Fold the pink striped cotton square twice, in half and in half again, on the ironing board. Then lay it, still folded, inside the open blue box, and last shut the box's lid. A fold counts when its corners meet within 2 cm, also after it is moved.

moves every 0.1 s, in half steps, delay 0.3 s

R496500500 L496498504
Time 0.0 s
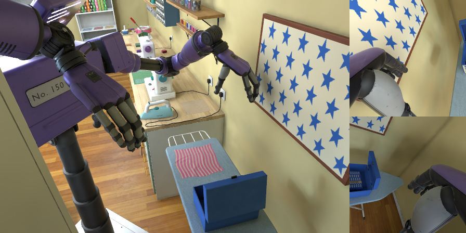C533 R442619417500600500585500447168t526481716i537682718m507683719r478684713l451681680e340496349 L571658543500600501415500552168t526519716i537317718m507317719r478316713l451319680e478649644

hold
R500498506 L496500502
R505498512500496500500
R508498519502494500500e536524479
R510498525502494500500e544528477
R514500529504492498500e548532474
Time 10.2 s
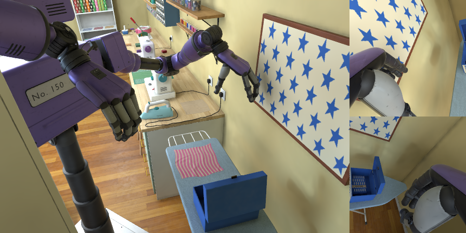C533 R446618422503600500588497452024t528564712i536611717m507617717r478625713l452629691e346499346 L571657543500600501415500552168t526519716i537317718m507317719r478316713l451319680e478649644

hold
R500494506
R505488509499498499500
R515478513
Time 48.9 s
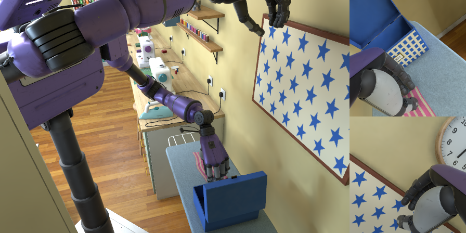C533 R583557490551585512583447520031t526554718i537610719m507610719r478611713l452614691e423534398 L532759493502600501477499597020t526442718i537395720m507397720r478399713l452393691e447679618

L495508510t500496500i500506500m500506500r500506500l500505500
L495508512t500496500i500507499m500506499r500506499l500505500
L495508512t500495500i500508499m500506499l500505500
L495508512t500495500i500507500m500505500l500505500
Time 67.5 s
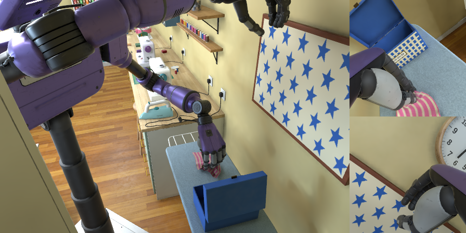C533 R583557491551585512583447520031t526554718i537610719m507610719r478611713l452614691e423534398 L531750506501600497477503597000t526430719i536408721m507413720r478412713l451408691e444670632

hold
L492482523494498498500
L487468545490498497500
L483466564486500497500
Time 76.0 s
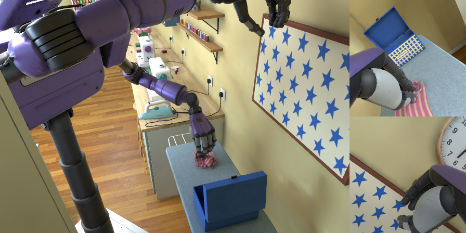C533 R584557491551585512583447520031t526554718i537610719m507610719r478611713l452614691e423534398 L523754535506596474478527594000t526430719i536408721m507413719r478412713l452409691e415664650

L494502502502500500500
hold
hold
hold
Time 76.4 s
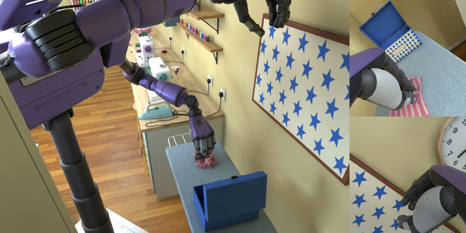C533 R584557491551585512583447520031t526554718i537610719m507610719r478611713l452614691e423534398 L522757536506597476477525594000t526430719i536408721m507413719r478412713l452409691e416664650

Lt504465486i499521492m501507496r500498500l500498500
Lt502485493i500505497m500494498r500489501l499489501
Lt501511498i501485499m500479501r500484500l499481500
Lt501520499i500478499m500482500r500477501l500478500
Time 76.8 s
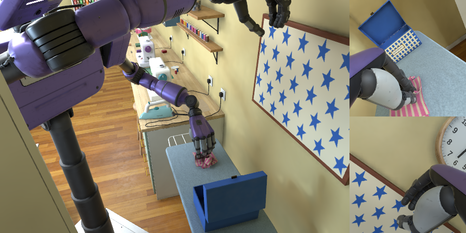C533 R584557491551585512583447520031t526554718i537610719m507610719r478611713l452614691e423534398 L522757536506597477477524594000t526430719i536409721m507413719r478411713l452407691e416664650

Lt501524501i500475498m500480501r500483499
L498498500t500514501i500486499r500489500l501491500
Lt500503500i500496500
Lr500499500
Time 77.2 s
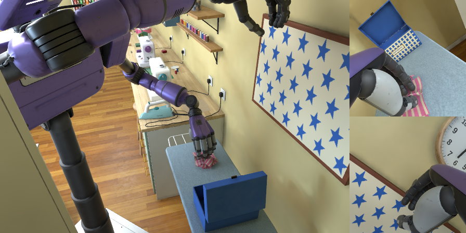C533 R584557491551585512583447520031t526554718i537610719m507610719r478611713l452614691e423534398 L522757536506597476477524594037t526451718i536386719m507389719r478386713l451383691e416664650

Li500501500
hold
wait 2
L496498504
L496494506502500500500
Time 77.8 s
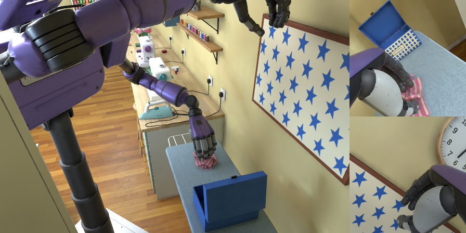C533 R584557491551585512583447520031t526554718i537610719m507610719r478611713l452614691e423534398 L522757536506597476477524594040t527451718i536385719m507385719r478384713l452381691e416664650

L495488508506500502500
L495480508510500503500
L496472506512500503500
L498460502514500503500
L500454496514502503500
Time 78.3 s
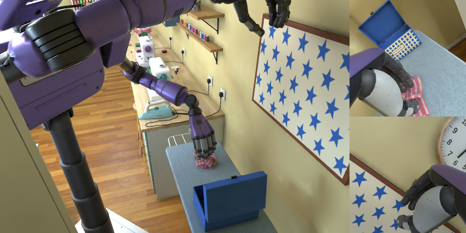C533 R584557491551585512583447520031t526554718i537610719m507610719r478611713l452614691e423534398 L522755538505598481477520595040t527451718i536385719m507385719r478384713l452381691e418660652

L501454486514502503500
L502460480514502505500
L504468478512500503500
L503476482506500502500
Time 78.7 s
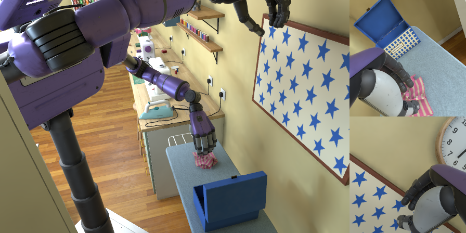C533 R584557491551585512583447520031t526554718i537610719m507610719r478611713l452614691e423534398 L522747538503600491477509597040t526451718i536385719m507385719r478384713l452381691e427653656

L497488492
hold
L496500502498500498500
hold
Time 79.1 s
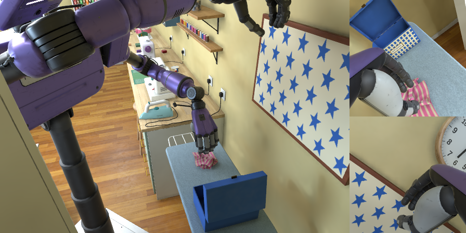C533 R584557490551585512583447520031t526554718i537610719m507610719r478611713l452614691e423534398 L523742534500600501476499597040t527451718i536385719m507385719r478384713l452381691e435651655

hold
L503500488504508500500t500499500r500503500l500503500
L508500475512514499500t500492498i500503499m500502499
L515498467518516499500t500497500i500503500m500503500e581538432
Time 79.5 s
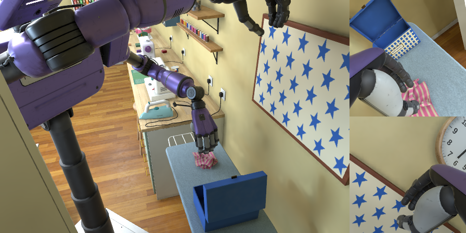C533 R584557491551585512583447520031t526554718i537610719m507610719r478611713l452614691e423534398 L523742534500600500477500597040t527451718i536385719m507385719r478384713l452381691e435651655

L517498463518518499500t500494499i500503500m500502500e569560412
L517498459518520499500t501485496i500507498m500504499e562568399
L517498459518522497500t500501500i501500500m500501500e562566393
L517498455518522497500t500496500i500503500m500502500e568550394
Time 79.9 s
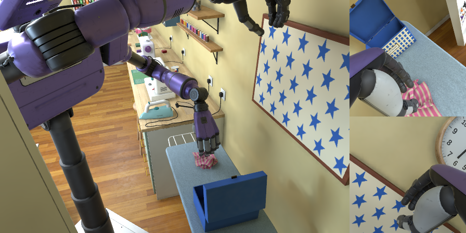C533 R584557491551585512583447520031t526554718i537610719m507610719r478611713l452614691e423534398 L526743528500599513489487599033t527447717i536388719m507388719r478387713l452384691e448657645

L517502455520522496500t499509503i500495502m500499501e573534400
L519500456518520495500t500506502i500498501m500499501
L515500459516520497500
L511502463514518497500m500499500
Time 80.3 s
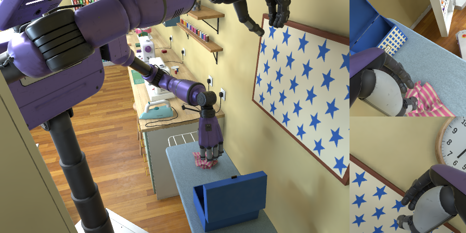C533 R583557491551585512583447520031t526554718i537610719m507610719r478611713l452614691e423534398 L530743520504596528504472596025t527441716i537391719m507390719r478387713l452384691e461665626

L511506467514516497500t500501500
L508520475512514497500
L505532482510510497500
L499540492508504495500
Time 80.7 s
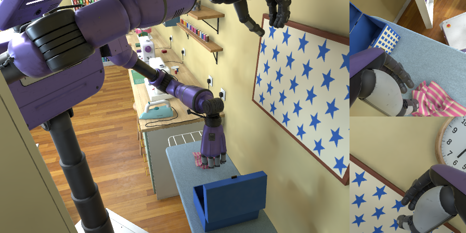C533 R584557491551585512583447520031t526554718i537610719m507610719r478611713l452614691e423534398 L534744512510590542518457589034t527448718i537388720m507388719r478387713l452384691e473667610

L498540498504502496500
L496532506502500496500
L499522512
L499512510
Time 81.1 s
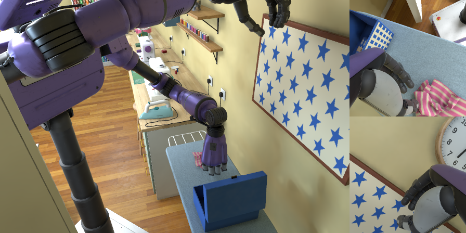C533 R584557490551585512583447520031t526554718i537610719m507610719r478611713l452614691e423534398 L536752510515585551522447582034t526448718i537388720m507388719r478387713l452384691e475670601

hold
hold
hold
hold
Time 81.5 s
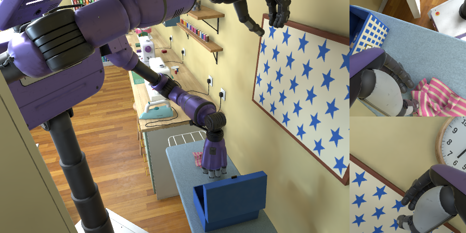C533 R584557491551585512583447520031t526554718i537610719m507610719r478611713l452614691e423534398 L537756511515585551522447582034t526448718i537388720m507388719r478387713l452384691e474670603

L500500506t500497500i500503500m500503500r500502500l500503500
L503500510t500495500i500506500m500505500r500505500l500506500
L503502512496500500500t500495500m500505500l500506500
L503502512492500503500t500495500i500506500m500505500r500505500l500506500
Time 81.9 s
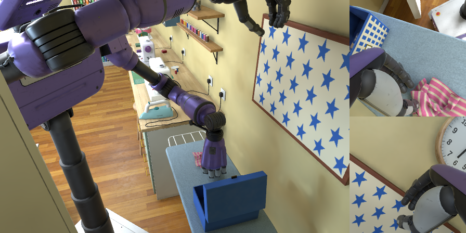C533 R584557491551585512583447520031t526554718i537610719m507610719r478611713l452614691e423534398 L537756511516585550521447582033t527448718i537388720m507389719r478388713l452384691e474670603

L503502512488500503500t500496500i500506500m500505500r500505500l500506500
L503502512486500503500t500496500i500506500m500505500r500505500l500506500
L501502510486500505500t500495500i500506500m500505500r500505500l500506500
L499502510484500505500t499495500i500506500m500505500r500505500l500506500
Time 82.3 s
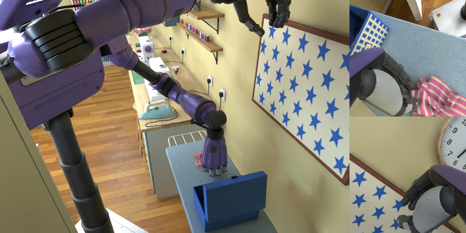C533 R584557491551585512583447520031t526554718i537610719m507610719r478611713l452614691e423534398 L538757513515588546522452585019t527441718i537396720m507395719r478394713l451393691e472669607

L500502506484500503500t499495500i500506500m500505500r500505500l500506500
L498502504486500503500t500495500i500507500m500506500r500505500l501506500
L498502504490498503500t500495500i500507500m500506500r500505500l501506500
L498502502494498502500t500495500i500507500m500506500r500505500l500506500
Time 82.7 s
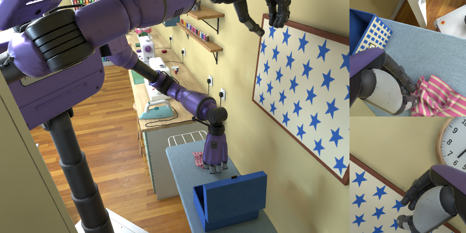C533 R584557490551585512583447520031t526554718i537610719m507610719r478611713l452614691e423534398 L538758514512593534524464590006t526435718i537404720m507402719r478401713l451401692e469668613

L498502502496500502500t500495500m500506500r500505500
L498500500t500494500m500505500r500505500
Lt500493499r500505500
Lt501491497i499506498m500502499
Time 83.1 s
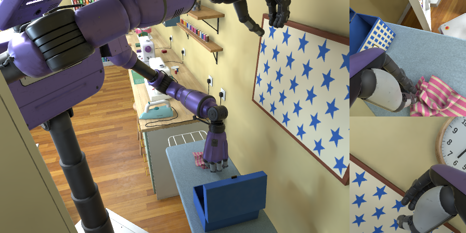C533 R584557491551585512583447520031t526554718i537610719m507610719r478611713l452614691e423534398 L538758514509595529525470592000t526431718i537410720m507410720r478407713l452408692e468668615

Lt502478492i498513495m501505497
Lt504466486i498519492m501508495
Lt505463485i498520492m501509496
Lt505463485
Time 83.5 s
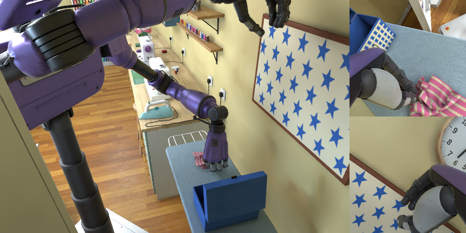C533 R584557491551585512583447520031t526554718i537610719m507610719r478611713l452614691e423534398 L538758514509595529525470592000t526429718i537411720m507413719r478412713l451409692e468668615

L496496502
L498480506496500500500
L501464510492500501500
L503456512492500503500
L499460512492500503500
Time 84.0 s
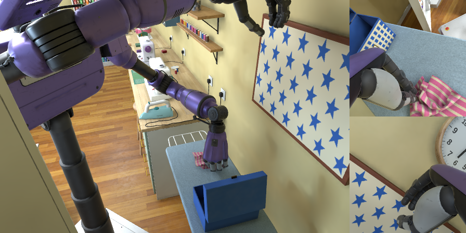C533 R584557491551585512583447520031t526554718i537610719m507610719r478611713l452614691e423534398 L538757514509596528525471592000t525428718i537413719m507415718r478412713l451409692e468668616

L499476508
hold
Lt501499500i500496500m500493501r500496500l500496500
Li500496500
